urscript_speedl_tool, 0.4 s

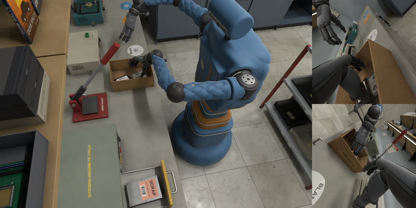R -186 860 1124, -53 85 -6, 0 -7 -100, 82, tips 16 -3 124, 28 96 125, 6 96 125, -17 96 121. L -102 967 920, -37 91 -17, 53 6 -84, 83, tips 17 3 124, 28 -96 125, 6 -96 125, -17 -96 121. Camera 1032, 1 83 56, 100 -1 0

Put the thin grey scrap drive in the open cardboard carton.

speedl(in_tool([0.000, 0.000, 0.000, 0.00, 0.00, 0.00]), a=5) # right
rq_move(37) # right
set_thumb([0.000, 0.000, 0.000]) # right
set_index([0.000, 0.000, 0.000]) # right
set_middle([0.000, 0.000, 0.000]) # right
set_ring([0.000, 0.000, 0.000]) # right
speedl(in_tool([-0.079, 0.071, -0.180, -0.03, -0.01, -0.07]), a=5) # left
rq_move(33) # left
set_thumb([0.000, 0.000, 0.000]) # left
set_index([0.000, 0.000, 0.000]) # left
set_middle([0.000, 0.000, 0.000]) # left
set_ring([0.000, 0.000, 0.000]) # left
